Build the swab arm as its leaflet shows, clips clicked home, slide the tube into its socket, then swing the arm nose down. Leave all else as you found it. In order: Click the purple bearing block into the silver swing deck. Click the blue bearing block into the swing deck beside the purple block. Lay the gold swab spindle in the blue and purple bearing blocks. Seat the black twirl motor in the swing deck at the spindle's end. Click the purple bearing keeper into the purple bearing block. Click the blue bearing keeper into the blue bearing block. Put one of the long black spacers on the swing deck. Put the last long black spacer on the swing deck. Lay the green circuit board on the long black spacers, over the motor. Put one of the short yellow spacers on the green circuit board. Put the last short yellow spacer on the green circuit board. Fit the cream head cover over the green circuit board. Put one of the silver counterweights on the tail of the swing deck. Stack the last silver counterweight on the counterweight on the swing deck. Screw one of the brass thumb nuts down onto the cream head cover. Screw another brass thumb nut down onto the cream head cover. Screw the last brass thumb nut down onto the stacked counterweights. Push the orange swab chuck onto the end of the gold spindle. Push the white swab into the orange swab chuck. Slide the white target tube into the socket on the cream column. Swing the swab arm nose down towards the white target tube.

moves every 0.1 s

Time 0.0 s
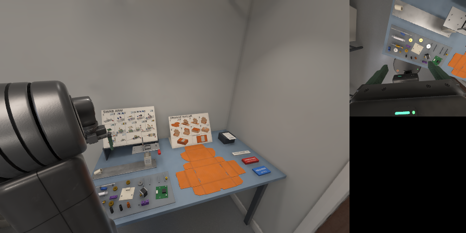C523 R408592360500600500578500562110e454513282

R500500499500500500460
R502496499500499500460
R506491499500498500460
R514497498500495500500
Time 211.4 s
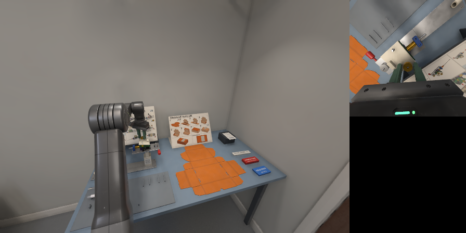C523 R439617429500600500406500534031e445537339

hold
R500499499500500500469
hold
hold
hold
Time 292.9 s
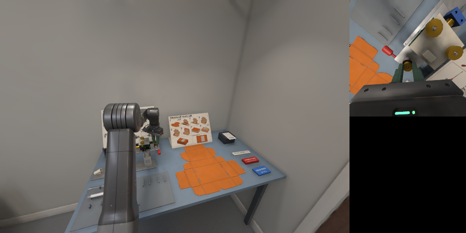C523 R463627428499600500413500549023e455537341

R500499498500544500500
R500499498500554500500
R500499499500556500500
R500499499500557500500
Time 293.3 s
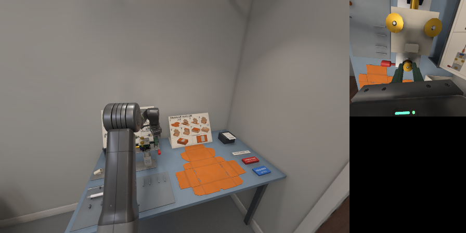C523 R463627428499600500467500594023e455537341

R500499499499557500500
R500499499499557500500
R500499499500556500500
R500499499500556500500
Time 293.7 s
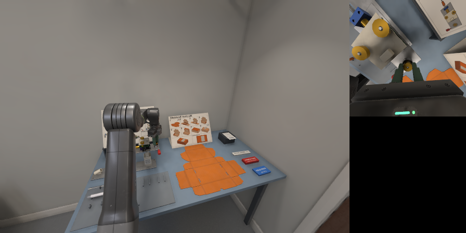C523 R463627428499600500548500588023e455537341

R500499499499557500500
R500499499499557500500
R500499499500556500500
R500499499500556500500
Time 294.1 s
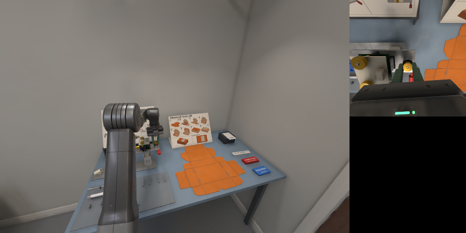C523 R463627428500600500597500523023e455537341

R500499499500557500500
R500499499500557500500
R500499499500557500500
R500499499500557500500
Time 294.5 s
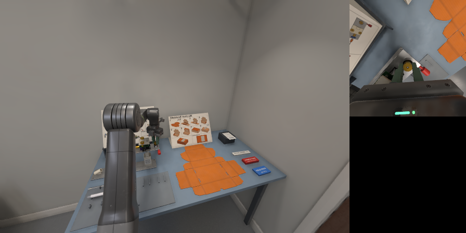C523 R463627428500600500582500443023e455537341

R501499499500556500500
R501499499500556500500
R501499499500557500500
R501499499500557500500
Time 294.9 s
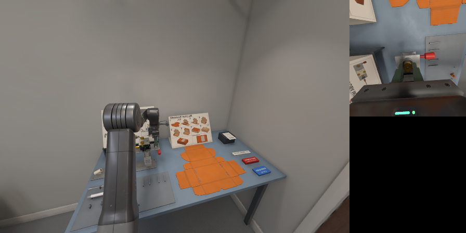C523 R463627428499600500514500401023e455537341

R501499499500557500500
R501499499500556500500
R501499499499556500500
R501499499499557500500
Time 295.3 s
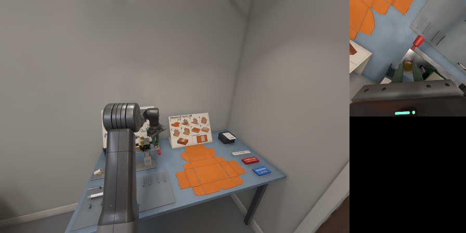C523 R463627428499600500436500423023e455537341

R501499498500553500500
R501499498500533500500
R500499498500513500500
hold
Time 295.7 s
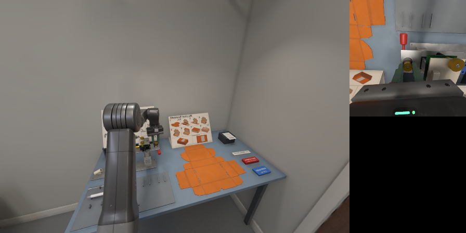C523 R463627428499600500407499464023e455537341

hold
R501499498500499500510
R501499498500499500508
hold
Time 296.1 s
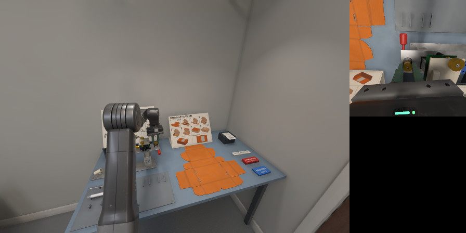C523 R463627428499600500407499464025e455537341

hold
R500499499500500500500
hold
R499499499500496500500
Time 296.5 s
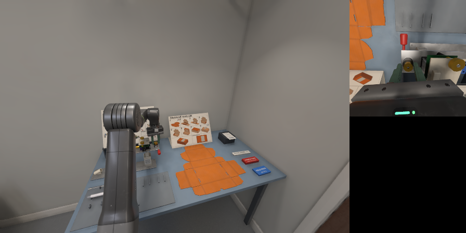C523 R464627428499600500407499464031e455537341

R499499499500477500500
R500499499500456500500
R500499498501446500500
R500499498501444500500
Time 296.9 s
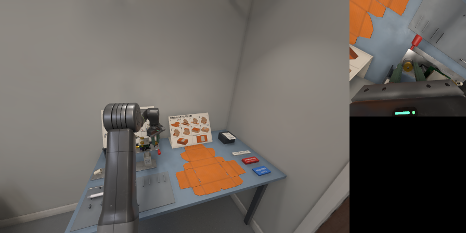C523 R463627428499600500446500416031e455537341

R500499498500443500500
R500499499500443500500
R500499499500443500500
R500499499501444500500
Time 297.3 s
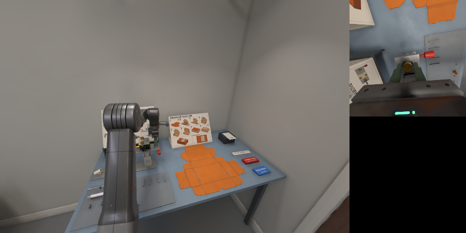C523 R464627428500600500527500404031e455537341

R500499499501444500500
R500499498500443500500
R500499498500443500500
R499499499500444500500
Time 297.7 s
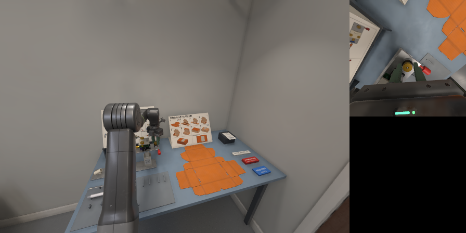C523 R464627428499600500589501455031e455537341

R500498499500444500500
R500499499500443500500
R500499498501443500500
R500499498501444500500
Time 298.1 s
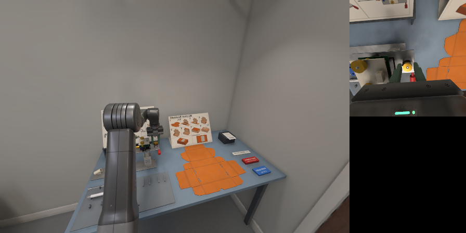C523 R463627428499600500593501536031e455537341

R500499499500444500500
R500499499500443500500
R500499499501443500500
R500499498501444500500
